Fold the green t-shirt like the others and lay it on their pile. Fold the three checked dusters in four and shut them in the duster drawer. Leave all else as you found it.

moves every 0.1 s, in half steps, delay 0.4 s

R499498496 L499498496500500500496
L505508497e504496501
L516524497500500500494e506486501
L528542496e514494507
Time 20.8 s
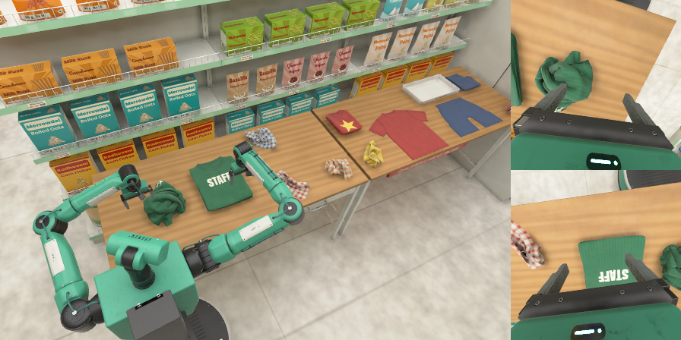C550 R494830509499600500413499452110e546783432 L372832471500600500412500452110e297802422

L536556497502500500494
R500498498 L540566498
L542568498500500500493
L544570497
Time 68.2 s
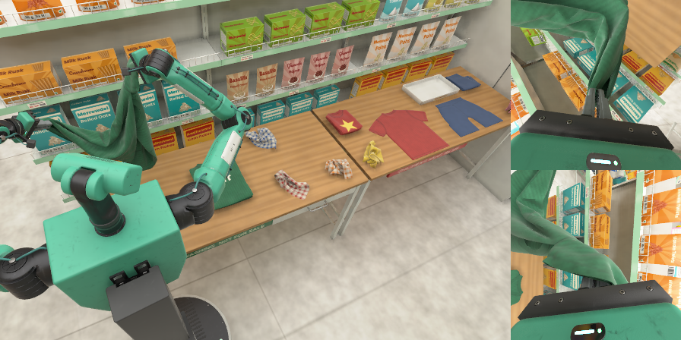C550 R390676519435549558463413532003e488717494 L307720486528557577436571470005e254725368

hold
hold
hold
hold
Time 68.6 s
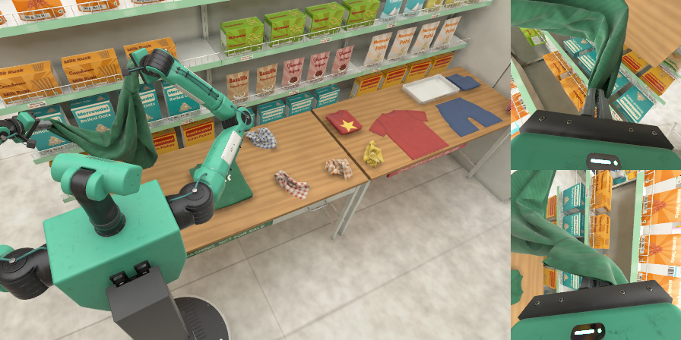C550 R390676518435549558463413532003e488717494 L308720486528557577436571470005e254725368

hold
hold
hold
hold
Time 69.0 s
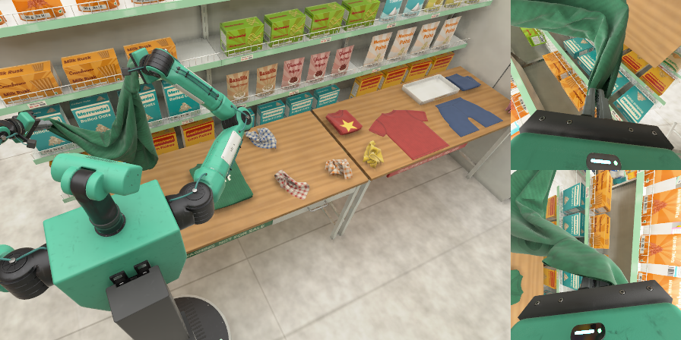C550 R390676518435549558463413532003e488717494 L308720486528557577436571470005e254725368

hold
hold
hold
hold
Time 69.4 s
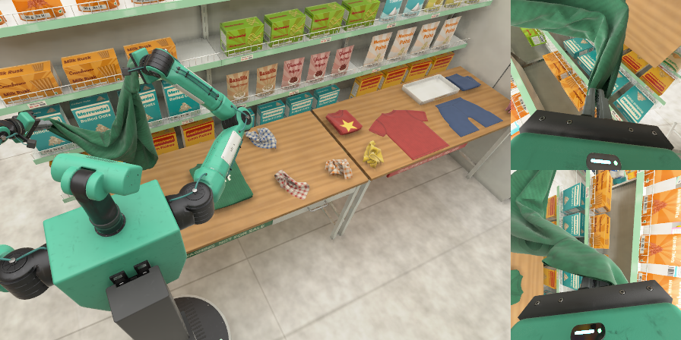C550 R390676518435549558463413532003e488717494 L308720486528557577436571470005e254725368

hold
hold
hold
hold
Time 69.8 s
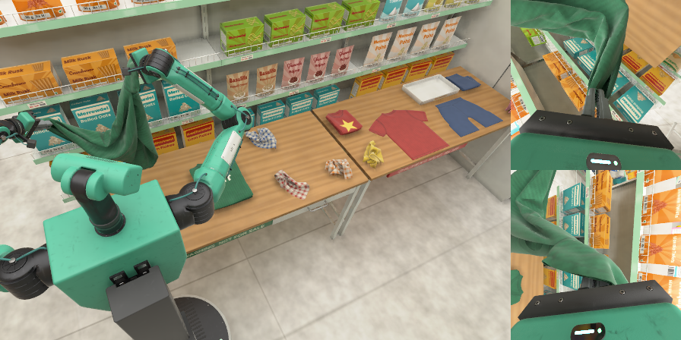C550 R390676518435549558463413532003e488717494 L308720486528557577436571470005e254725368

hold
hold
hold
hold
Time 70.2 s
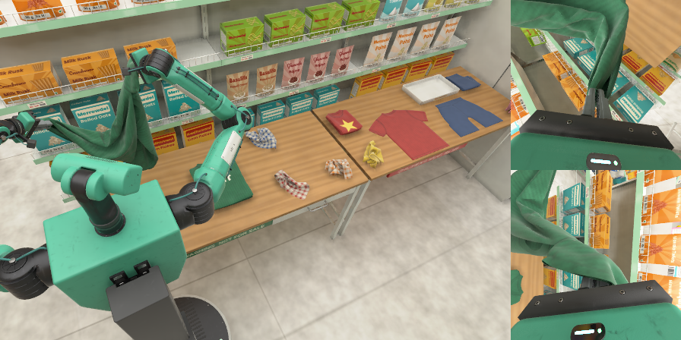C550 R390676518435549558463413532003e488717494 L308720486528557577436571470005e254725368

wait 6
L500498488496496493540
L498500478495492485540
L496502470491490477540
L495502466490490471536
L493502465487490468500
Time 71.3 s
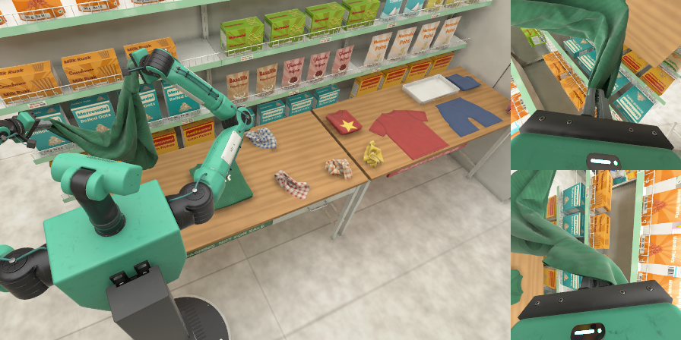C550 R390676518435549558463413532003e488717494 L308720486528557577436571470005e254725368

L493506463487492468500
L490508459487492468500
L487508456487490468503
L489508453488490470500
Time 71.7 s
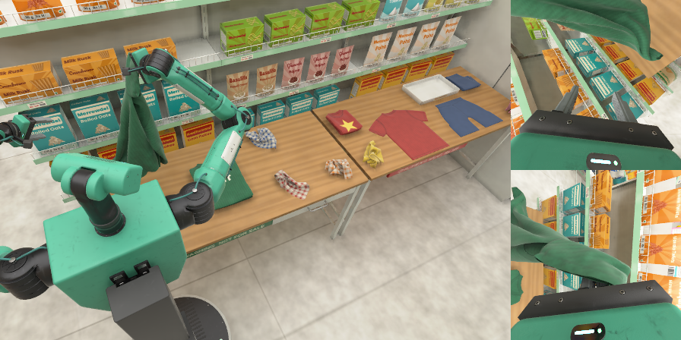C550 R390676518435549558463413532003e488717494 L307720481532557576450578462073e253727363

L491508453490490469500
L489510453489490467500e498506447
L489510453487490468503
L489508457487490468500
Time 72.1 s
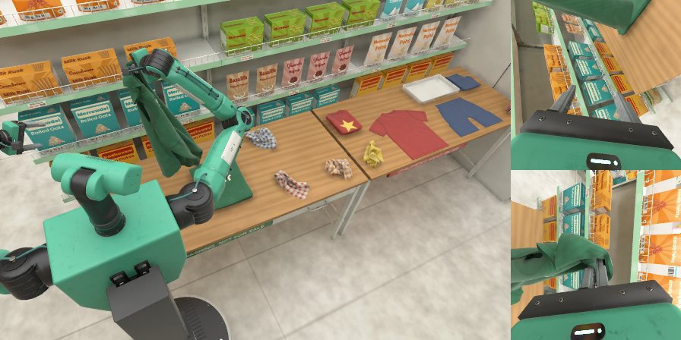C550 R390676518435549558463413532003e488717494 L304722473540556573473583451076e251730354

R504500497 L492508461487492468500
L493506465487492468500
L494506469486494470500
L496504470484496471500
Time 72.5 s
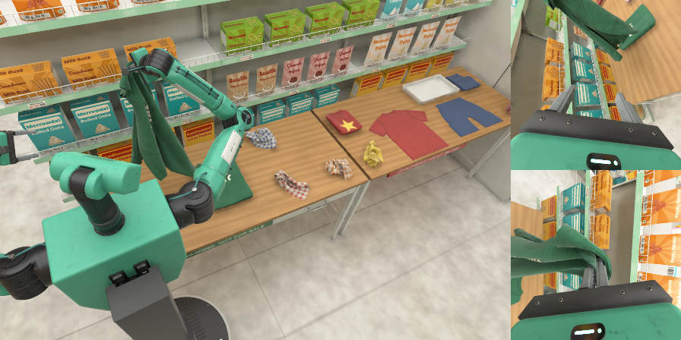C550 R390676518435549558463413532003e489716494 L302724463547552572497582443079e250731342

L496504472484496469504
L496504472484496469500
L496502472484498469497
L499502474484498469500
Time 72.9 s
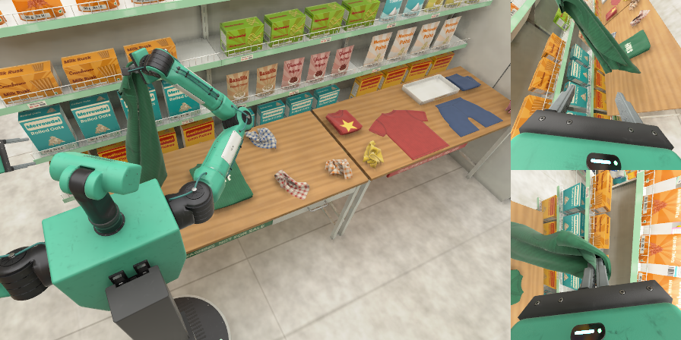C550 R390676518435549558463413532003e489716494 L300726456553547570518575436079e250732332

L499502474484498469500
L497502474484498469500
L497502476484498469500
L498502478484498471500
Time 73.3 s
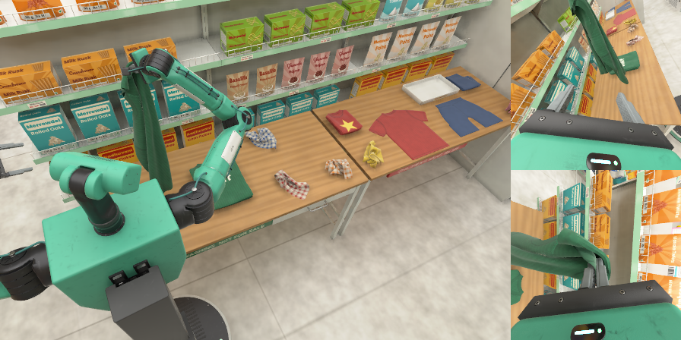C550 R390676518435549558463413532003e489716494 L298727450563541566537558428080e251733326

L500502478484498471500
L502500479484498469500
L500500480484498469500
L498500482486498472500
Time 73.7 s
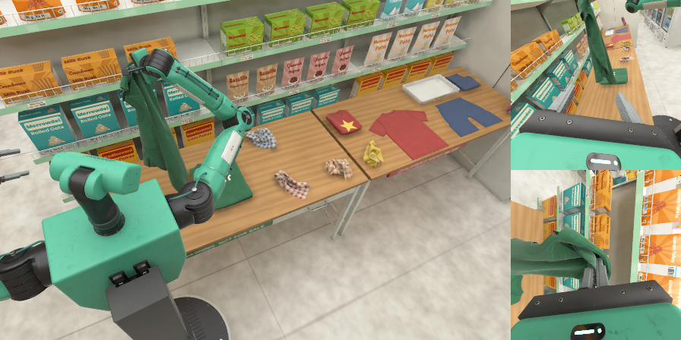C550 R390676518435549558463413532003e489716494 L297728445571534562550538422080e252733321

L501498485487498476500
L502500489490498482500
L502500491494498489500
L503500493497500495500
